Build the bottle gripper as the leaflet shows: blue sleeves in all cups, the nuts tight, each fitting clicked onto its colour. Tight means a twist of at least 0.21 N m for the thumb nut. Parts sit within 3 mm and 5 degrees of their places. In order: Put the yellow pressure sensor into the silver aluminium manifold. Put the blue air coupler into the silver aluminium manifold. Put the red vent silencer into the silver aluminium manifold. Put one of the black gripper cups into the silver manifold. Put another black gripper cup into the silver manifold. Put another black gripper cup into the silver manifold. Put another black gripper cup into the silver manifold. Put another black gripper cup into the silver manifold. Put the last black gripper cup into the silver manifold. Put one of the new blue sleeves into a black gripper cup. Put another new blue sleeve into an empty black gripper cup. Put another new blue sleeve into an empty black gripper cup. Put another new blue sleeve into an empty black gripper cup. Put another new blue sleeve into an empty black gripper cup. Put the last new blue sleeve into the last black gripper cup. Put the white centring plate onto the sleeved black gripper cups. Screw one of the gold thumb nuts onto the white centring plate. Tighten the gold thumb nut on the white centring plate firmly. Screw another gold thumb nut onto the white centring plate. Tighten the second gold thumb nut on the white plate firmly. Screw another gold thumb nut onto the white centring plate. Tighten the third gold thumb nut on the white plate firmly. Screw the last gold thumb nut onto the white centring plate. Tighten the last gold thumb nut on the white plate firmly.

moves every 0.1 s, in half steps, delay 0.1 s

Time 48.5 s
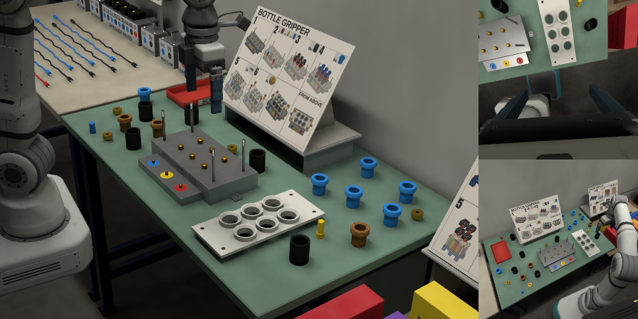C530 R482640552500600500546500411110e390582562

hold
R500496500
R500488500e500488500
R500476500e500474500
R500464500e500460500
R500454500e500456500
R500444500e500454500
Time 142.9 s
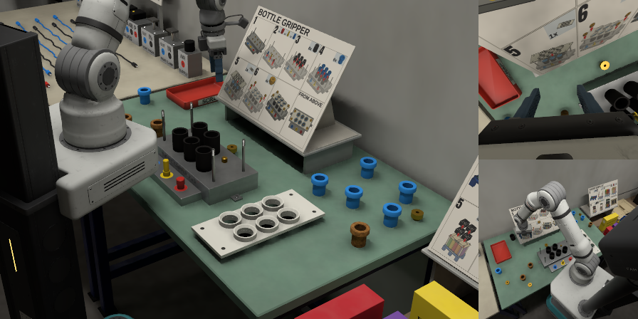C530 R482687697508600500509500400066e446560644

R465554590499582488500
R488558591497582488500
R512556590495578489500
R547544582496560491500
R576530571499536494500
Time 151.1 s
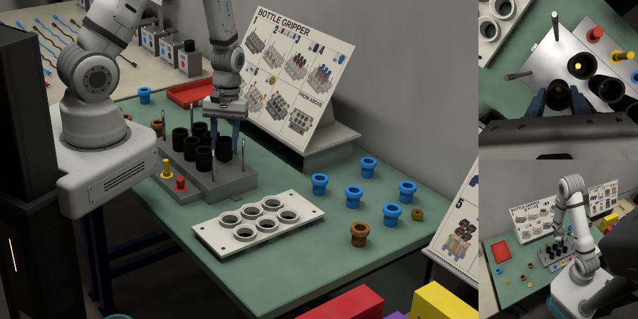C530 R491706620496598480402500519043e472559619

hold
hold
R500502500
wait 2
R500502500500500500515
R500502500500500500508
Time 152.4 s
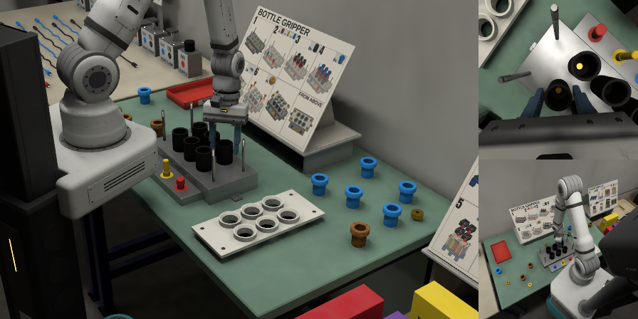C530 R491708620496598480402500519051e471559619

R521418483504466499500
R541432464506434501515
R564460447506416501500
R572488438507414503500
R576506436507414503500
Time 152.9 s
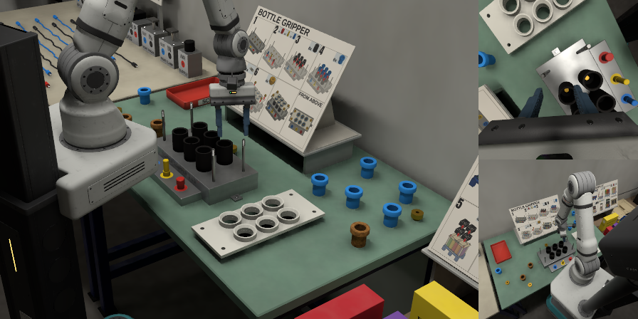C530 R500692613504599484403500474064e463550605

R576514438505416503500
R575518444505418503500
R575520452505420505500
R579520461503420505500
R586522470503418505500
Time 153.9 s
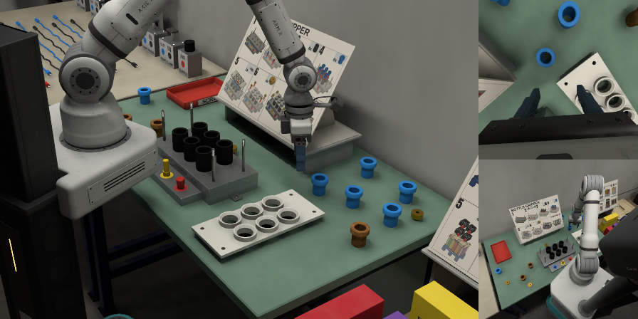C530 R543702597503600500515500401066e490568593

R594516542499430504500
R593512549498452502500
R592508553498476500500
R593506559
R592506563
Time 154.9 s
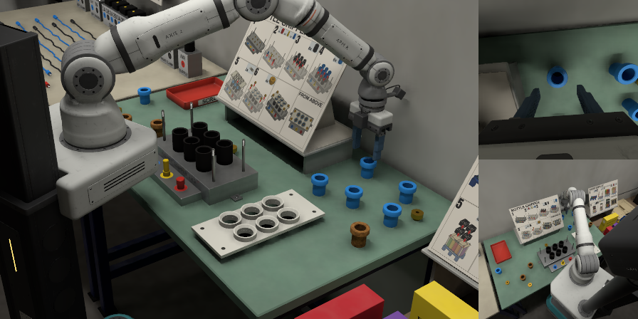C530 R586711623499600500556500417066e510604606

R504512501
R502502500
hold
hold
R498508500500500500490
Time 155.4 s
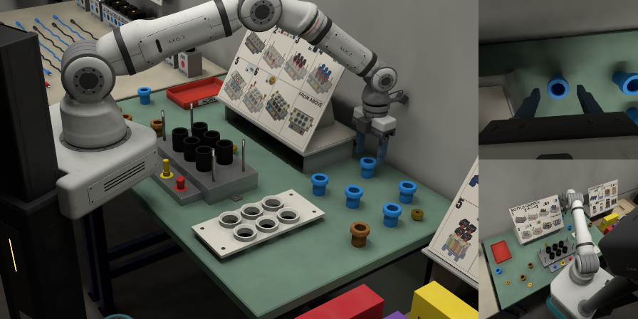C530 R587714624500600500556500417066e510606606

R498518500
R498526500
R500524500
R500516500
hold
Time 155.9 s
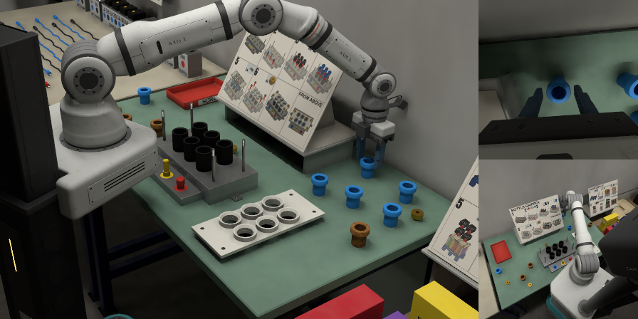C530 R587719624500600500556500417056e511609607

hold
R498498498500500500460
R500500498500500500460
R500500500500500500460
R500500500500500500460
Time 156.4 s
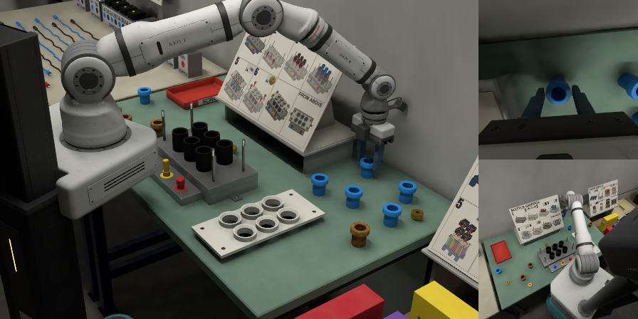C530 R587719624500600500556500417043e511609607

R500498500500500500490
R500498500500500500490
R500494500500500500490
R500476500
R500452500
R500438500
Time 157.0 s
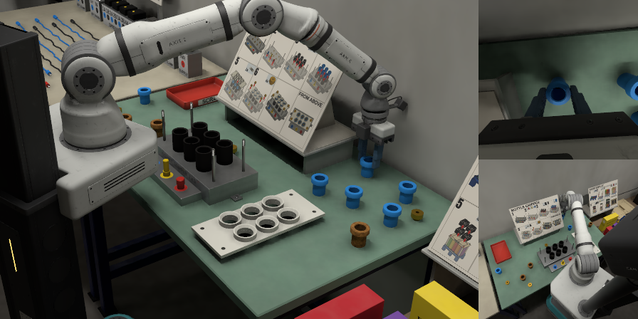C530 R587716624500600500556500417042e510606607

R498442498
R500462500
hold
hold
hold
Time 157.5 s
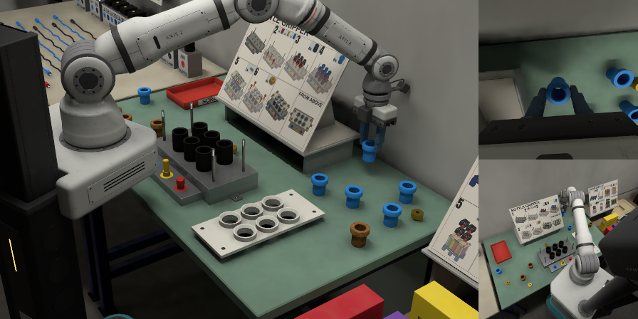C530 R587706624500600500556500417042e508601606

hold
R498484498
R492464494
R475440481
R453430466
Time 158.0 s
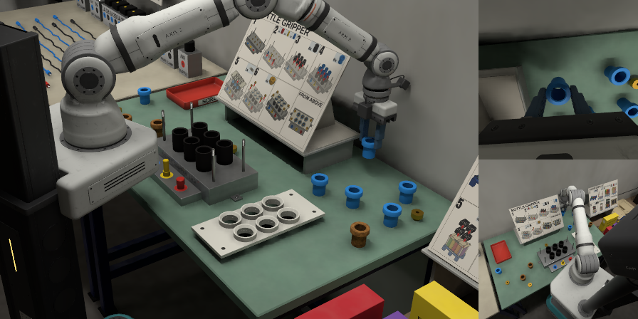C530 R585700622500600500556500417042e506595605

R429442449
R412466438
R400486441
R394494448
R389494470
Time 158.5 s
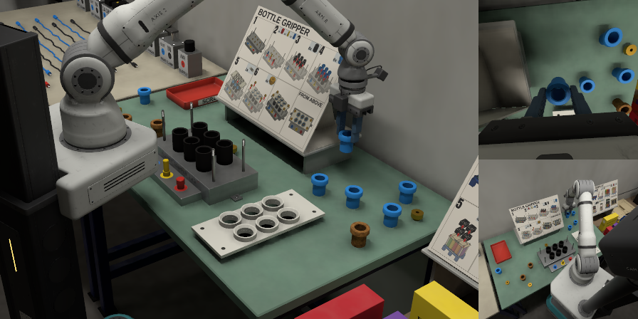C530 R563692609500600500556500417042e493572598

R385492489
R387490516
R389488535
R394488549
R396488555
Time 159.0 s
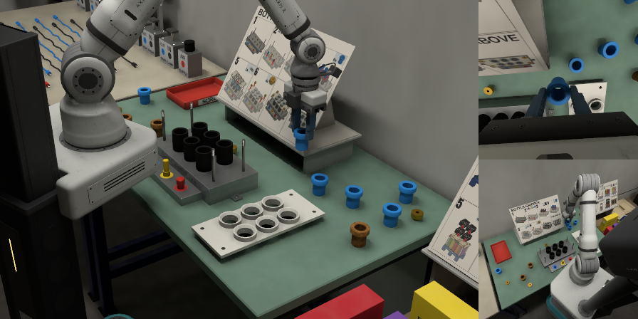C530 R535689613500600500556500417042e478558600

R396488558
R396486558
R398486558
R398486558
R398488558
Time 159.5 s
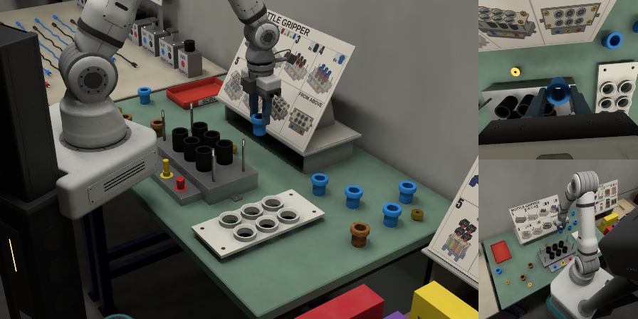C530 R509686627500600499556499417042e462549606

R398488558
R396488558
R396492558
R400502558
R409514551
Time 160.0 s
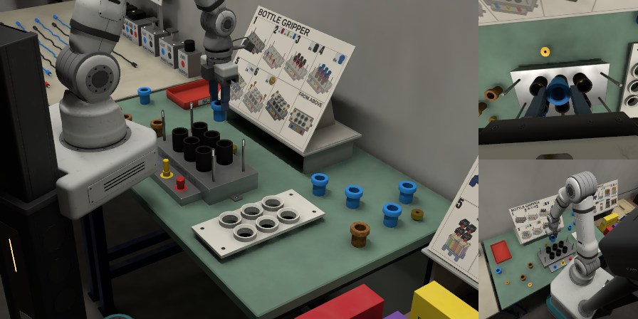C530 R483684642500600499556499417042e447544612

R437526537
R466530520
R490522509
hold
hold
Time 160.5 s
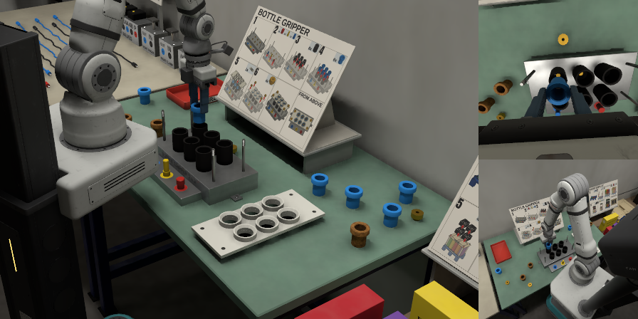C530 R474689647500600500556500417042e447546618

hold
R502508502
R502520502
R502528502
R500532502
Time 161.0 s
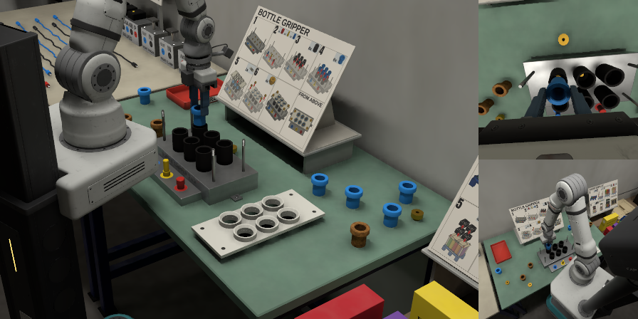C530 R474693647500600500556500417042e449548620

R500538500
R500542498
R500534500
R500522500
R500510500
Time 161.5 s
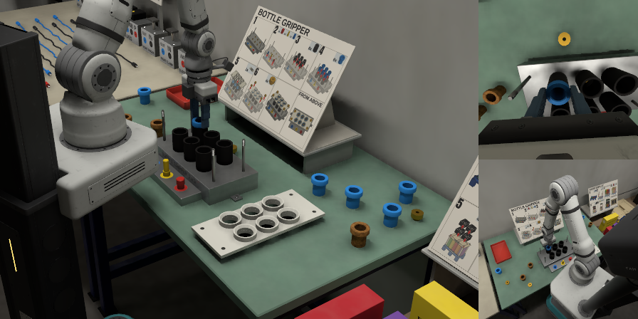C530 R474701647500600500556500417042e455553627

hold
hold
R500504500500500500514
R500504500500500500509
hold
hold
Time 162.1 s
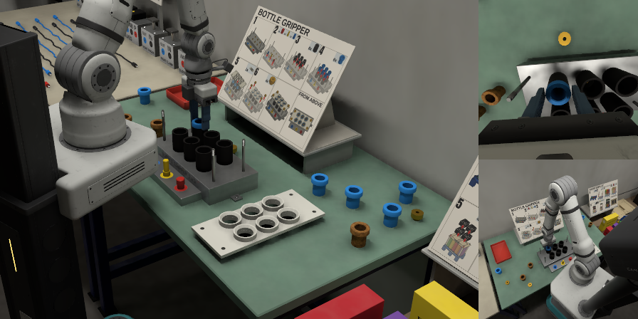C530 R474702647500600500556500417051e456554627

hold
hold
hold
R500478500
R505456495
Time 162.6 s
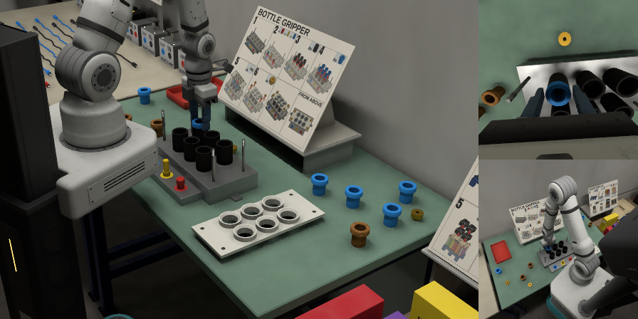C530 R474701647500600500556500417051e455553626

R533450472
R564462448500500500515
R588482435
R594500427
R596510425
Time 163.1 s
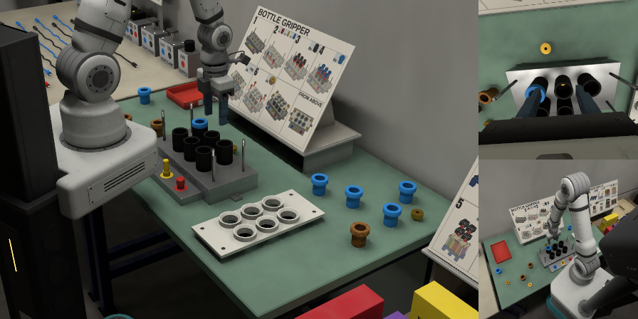C530 R490693635499600500556501417066e458549613

R598512426
R601512430
R601514432
R604514433
R605514437
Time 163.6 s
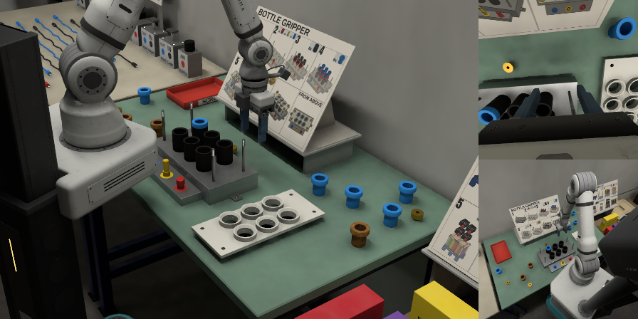C530 R515696617499600500556501417066e473555604

R608512441
R609514447
R612514450
R613514454
R614512460
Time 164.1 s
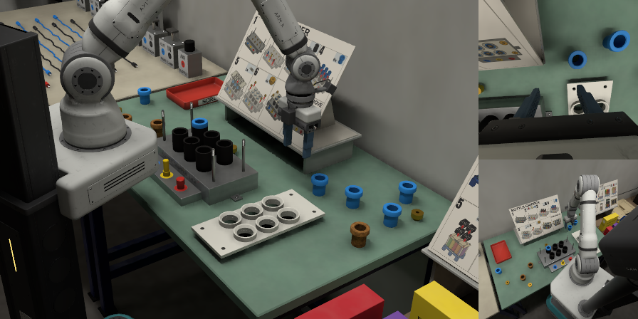C530 R543699604499600500556501417066e488566596

R615512466
R619512471
R620512477
R619512481
R620514485
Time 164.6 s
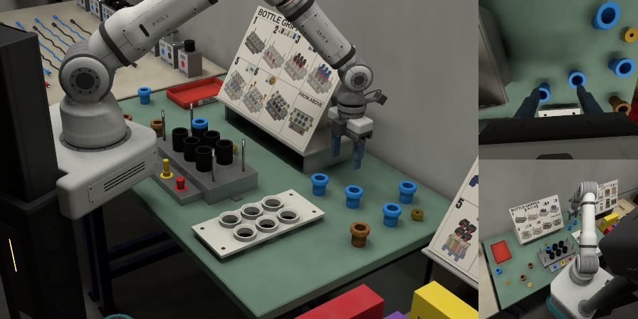C530 R573703597499600500556500417066e502584592

R620514487
R618518487
R604524489
R590530490
R572534494
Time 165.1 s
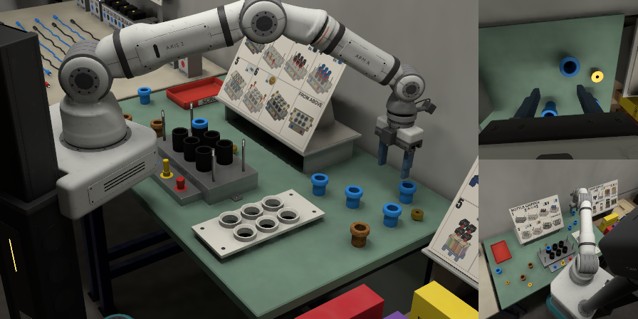C530 R600708594499600500556500417066e515614590

R546538496
R522532499
R508516500
hold
hold
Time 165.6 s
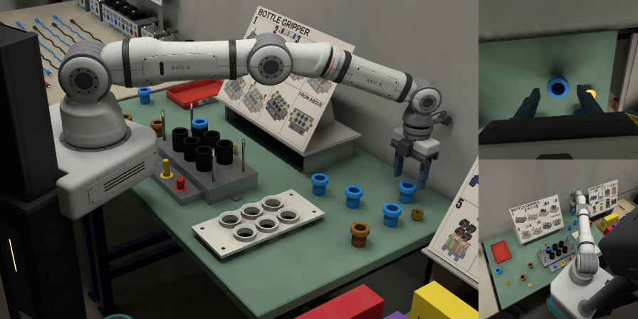C530 R607714593499600500556500417066e517631590

hold
R500510500500500500490
R500520500
R498526500
R500522502
R500514502
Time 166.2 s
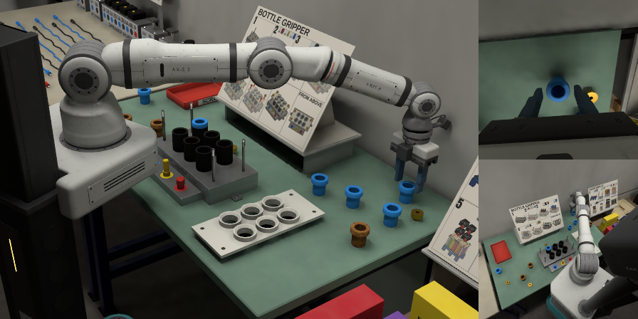C530 R606718593499600500556500417056e517634590

R500506500
hold
R500498498500500500460
R500500500500500500460
R500500500500500500460
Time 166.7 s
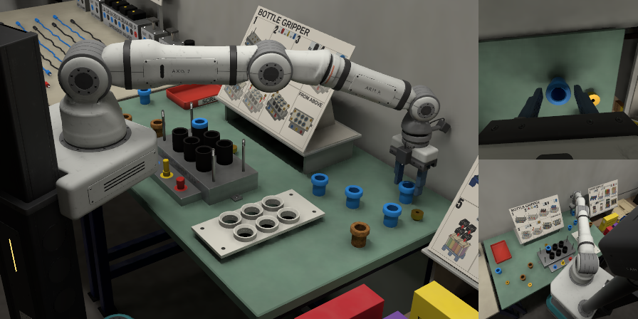C530 R606719593499600500556500417056e517635590

R500500500500500500460
R500500500500500500460
R500500500500500500490
R500496500500500500490
R500476500500500500490
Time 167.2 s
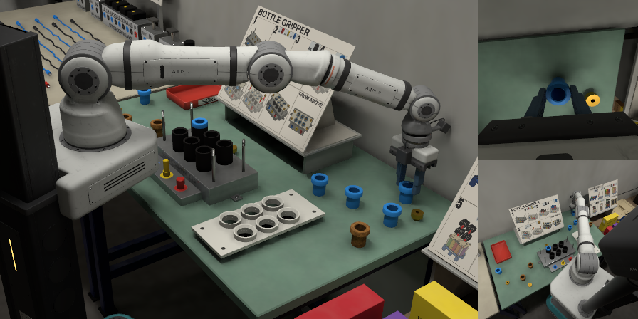C530 R607719593499600500556500417042e517635590

R498452500
R498436500
R498440500
R500462500
hold
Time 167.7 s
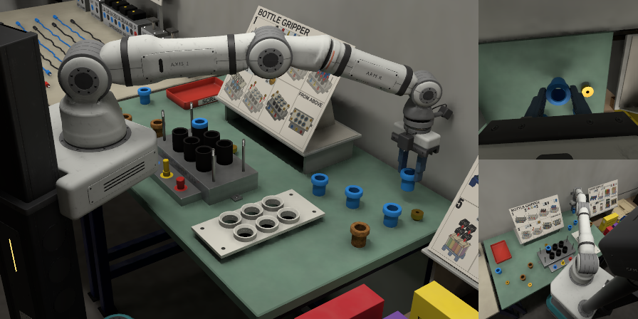C530 R606707593500600500556500417042e516625590

hold
hold
R494486501
R484470502
R459458507
